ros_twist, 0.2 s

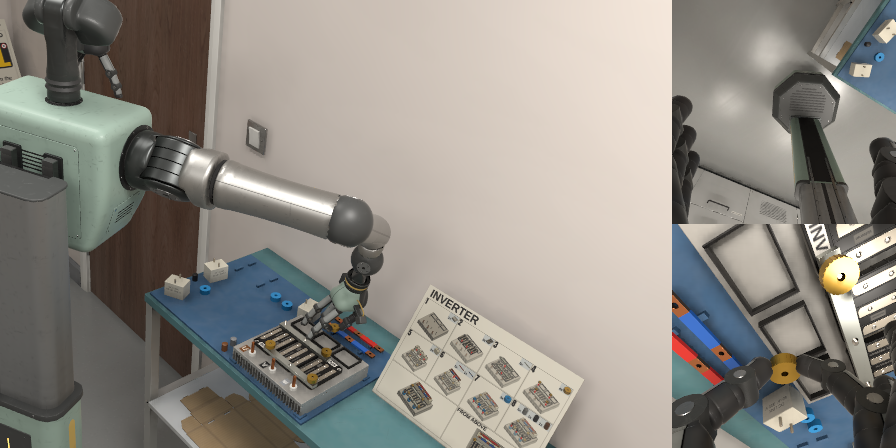R 377 -534 111, 8 21 -97, -67 73 11, 16, tips 0 -17 144, 23 79 145, 0 16 146, -23 78 145. L 438 209 547, 0 0 -100, 0 -100 0, 126, tips 0 76 145, 23 -74 147, 0 -74 147, -23 -74 147. Base. Camera -1084 -878 1239, 84 22 -49, 33 -93 14

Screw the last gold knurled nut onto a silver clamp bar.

right_twist: {linear: {x: 0.000, y: 0.100, z: 0.014}, angular: {x: 0.02, y: 0.01, z: 1.83}}
right_gripper: {position: 0.001}
right_thumb: {thumb_x: 0.000, thumb_y: 0.000, thumb_z: 0.000}
right_index: {index_x: 0.000, index_y: 0.000, index_z: 0.000}
right_middle: {middle_x: 0.000, middle_y: 0.000, middle_z: 0.000}
right_ring: {ring_x: 0.000, ring_y: 0.000, ring_z: 0.000}
left_twist: {linear: {x: 0.000, y: 0.000, z: 0.000}, angular: {x: 0.00, y: 0.00, z: 0.00}}
left_gripper: {position: 0.126}
left_thumb: {thumb_x: 0.000, thumb_y: 0.000, thumb_z: 0.000}
left_index: {index_x: 0.000, index_y: 0.000, index_z: 0.000}
left_middle: {middle_x: 0.000, middle_y: 0.000, middle_z: 0.000}
left_ring: {ring_x: 0.000, ring_y: 0.000, ring_z: 0.000}
cmd_vel: {linear: {x: 0.000, y: 0.000}, angular: {z: 0.00}}
